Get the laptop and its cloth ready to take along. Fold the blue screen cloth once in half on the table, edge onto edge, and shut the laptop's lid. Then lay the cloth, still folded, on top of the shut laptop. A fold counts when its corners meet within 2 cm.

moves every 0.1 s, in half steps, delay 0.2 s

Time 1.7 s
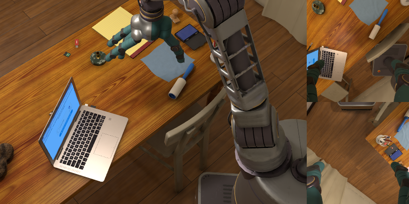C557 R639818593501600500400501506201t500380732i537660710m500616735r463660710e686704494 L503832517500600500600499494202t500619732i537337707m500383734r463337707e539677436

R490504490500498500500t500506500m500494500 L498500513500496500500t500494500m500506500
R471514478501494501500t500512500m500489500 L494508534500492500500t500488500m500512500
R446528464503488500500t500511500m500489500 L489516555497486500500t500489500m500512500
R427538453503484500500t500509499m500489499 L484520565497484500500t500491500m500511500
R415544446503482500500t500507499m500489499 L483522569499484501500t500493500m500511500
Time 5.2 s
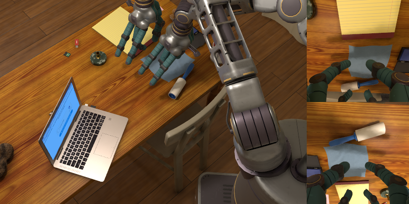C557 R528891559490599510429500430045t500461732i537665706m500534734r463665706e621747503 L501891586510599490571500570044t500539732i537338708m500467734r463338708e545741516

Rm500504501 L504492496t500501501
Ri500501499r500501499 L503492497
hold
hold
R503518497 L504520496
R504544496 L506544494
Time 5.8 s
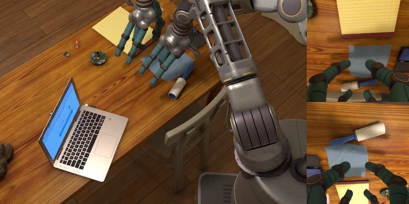C557 R528890559490599510429500430044t500462732i537664707m500534734r463664707e622746503 L501890585510599490571500570044t500538732i537336707m500465735r463336707e545740516

R507568496 L507568493
R507572496 L506570494
R506562494 L507562493500500503500
R506546494 L507546493
R506530497 L504530496501500501500
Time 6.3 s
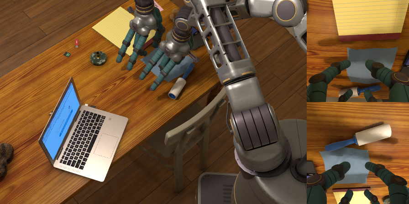C557 R529903559491599509429500430044t500462732i537664707m500534734r463664707e619754504 L502903585510599489571500570044t500538732i537336707m500465735r463336707e544748519

R504520499500498503500 L503520494
R503516497 L503516497
R503516497 L501516499
R501516499 L501516499
R501516499 L499516496
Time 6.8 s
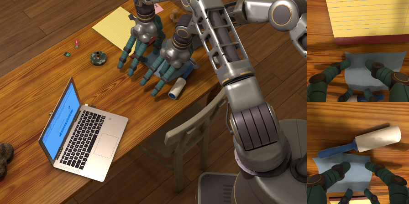C557 R529912558490599509429499429044t500462732i537664707m500534734r463664707e619760505 L503912584509599489571501570044t500538732i537336707m500465735r463336707e544755521

R501510499 L499516496
R500510497500500500500
Rt500499501 Lt500502501
R500508497
Rm500501501
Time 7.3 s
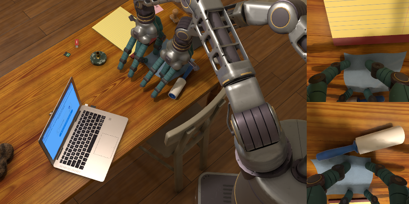C557 R529915558490599510429500430042t500463731i537664707m500534734r463664707e617762505 L503913584510599491571500570043t500536731i537336707m500465734r463336707e543756521

R500506497t500498502 L499510496499498501500t500502502
R500502497500500500500t500500501m500498500 L499504496t500500501m500501501
R501502499t500501500i500499501m500496499r500499501 L500502497t500499500i500501501m500503500r500501501
R504504502t500507498i500492507m500488497r500492507 L503502500499500501500t500493498i500508507m500511497r500508507
R507502502t500511497i500490508m500483495r500490508 L506502503t500488497i500510508m500518495r500510508
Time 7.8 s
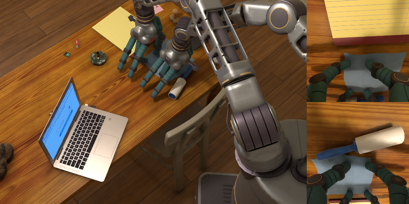C557 R529914558491599510429501430042t500463732i537664707m500534734r463664707e617762504 L503913584510599491571499570042t500537732i537336707m500466734r463336707e542755521

R506502500t500511497i500490508m500484495r500490508 Lt500488497i500510508m500516495r500510508
R504500499t500510498i500490508m500489497r500490508 L504500499t500490498i500510508m500511497r500510508
Rt500506500i500490507m500496500r500490507 L504498499i500510507m500504499r500510507
R504498499t500505500i500489507m500497500r500489507 L506498500t500494500i500511507m500504500r500511507
R506498500i500489507m500499501r500489507 L506498500t500497500i500511507m500500501r500511507
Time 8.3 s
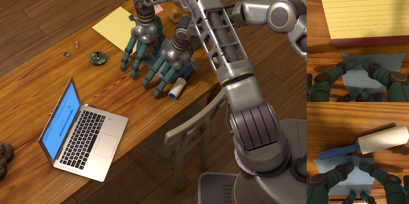C557 R530915559491599510429501430010t500476728i537651718m500514729r463651718e617762505 L504914585510599491571499570011t500525729i537349718m500485729r463349718e543756521

R506498500t500505500i500489506m500496500r500489506 L506498500t500495500i500511506m500504500r500511506
R506498500t500502501i500489506m500499501r500489506 L506498500t500497500i500511506m500502500r500511506
R506498500t500505500i500489506m500495499r500489506 L506498500t500496500i500511506m500505499r500511506
R506498500t500503500i500489506m500498500r500489506 L506498500i500511506m500502500r500511506
R506498500t500505499i500492504m500494498r500492504 L506496500t500496500i500509504m500504500r500509504
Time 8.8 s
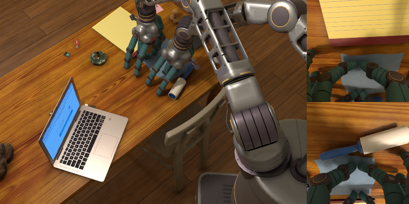C557 R531915560491599510429500430002t500481729i537633728m500511730r463633728e618762505 L505914586510599491571500570002t500519728i537367728m500489729r463367728e544756521

R504498502t500502500i500494502m500498500r500494502 L506496500t500498500m500502500r500506503
R506498503t500504499i500496501m500494499r500498501 L507498502t500496499m500505499r500503501
R506498503t500503500i500495502m500496500r500497501 L506498503t500500501i500510504m500499501r500508503
R507498502t500504499i500498501m500494498r500499500 L506498503t500502502i500504502m500496503r500502501
R507498502t500504500i500496502m500495499r500498501 L507498502t500503502i500495498m500495502r500492496
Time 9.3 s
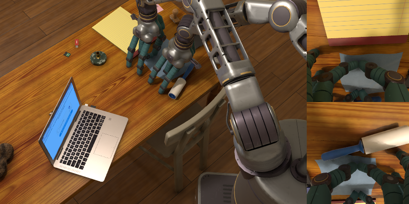C557 R532915561490599509429500430000t500484729i537624732m500509730r463623733e619762506 L506914587510599490571500570000t500516728i537376732m500491730r463378733e545756522

R506500503t500505498i500498501m500492497r500501500 L508498503t500498500i500488495m500503499r500485493
R506500503t500506498i500499500m500491496r500501499 Lt500494499i500491496m500511496r500489495
Rt500507498m500490496r500502499 L504498502t500494498i500499499m500512495r500498499
R504498502i500501500 Lt500495498i500504501m500511496r500504502
Rt500506498 L501496499t500494498i500505502m500511496r500506503
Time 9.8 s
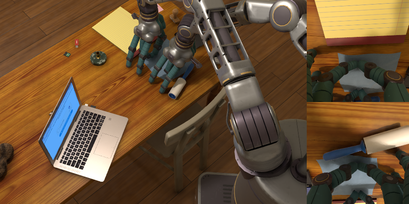C557 R533915562490599509429500430000t500486729i537624732m500509731r463622733e620762507 L507914588510599490571500570000t500514729i537368729m500490731r463368729e545757522

R504496499t500506498m500489496 Lt500497499i500509504m500508497r500509504
R503496497i500499500 L501494499t500503503i500463476m500497503r500464476
R501494499t500507498i500499500 L503492500
Rm500488495 Lt500502502m500499502
R501492499t500508497 L503492497t500499501i500491492m500502501
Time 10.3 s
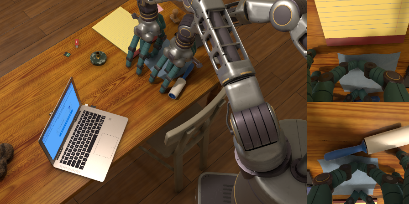C557 R533915562490599510429500430000t500486730i537624732m500509731r463624732e620762507 L507914588510599490571500570000t500515730i537354721m500488733r463355721e545757522

R502490496t500506498i500495502m500491497r500495502 L503492497t500498501m500503501
R500488497t500500499i500488505m500499500r500489504 L501488499t500497500
R500486497t500500502i500541474m500502503r500541474 L501486499t500498499m500504498
R501484499 L500484497t500493497i500506505m500512495r500506505
R503480497t500501501m500500502 L502482496t500497499i500510508m500506498r500510508
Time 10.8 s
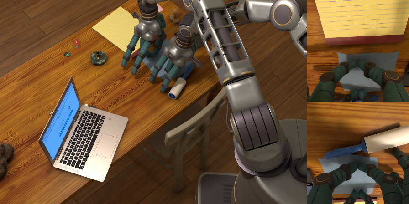C557 R533914562491599510429500430000t500485730i537618735m500509732r463618735e620761506 L507912588510599490571500570000t500515732i537336707m500489735r463336707e546756522

R503478497t500499500m500501500 L502478496i500510508r500510508
R497474494t500504498i500500501m500493497r500499500 L500472494t500498499i500510508m500504498r500510508
R495472491t500509496i500490508m500486494r500492507 L495470491t500498499i500510507m500504498r500510507
R492470489t500513495i500490508m500482492r500490508 L490468490
R493472487t500507497i500486511m500491496r500490508 L490472487i500505503
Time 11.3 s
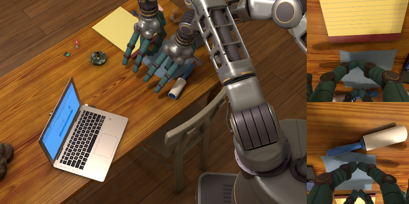C557 R532909561490599510429500430000t500485732i537663708m500510734r463661709e621758506 L507908587510599491571500570000t500514732i537348717m500490735r463349717e546752521

R496482490t500501499i500490507m500499499r500490508 L495480491
Rt500500499i500499500r500489507 Lt500498499
Ri500506495m500499499r500492505 Lm500503498
Ri500512492r500498501
Ri500513491r500499500 Lt500499499
